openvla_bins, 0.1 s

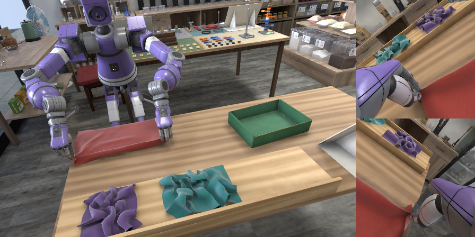R -452 157 913, 7 82 57, 22 55 -81, 0, tips 15 41 123, 16 55 124, 7 45 63, -10 44 55. L -65 84 970, 7 82 57, -22 -55 81, 0, tips 17 -45 123, 22 -57 125, 4 -55 125, -12 -51 122. Base. Camera 658, -7 -82 -57

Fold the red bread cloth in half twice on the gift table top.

130 133 126 128 128 128 0 128 128 128 128 128 128 128 128 128 128 128 128 130 134 126 128 128 128 0 128 128 128 128 128 128 128 128 128 128 128 128 128 128 128
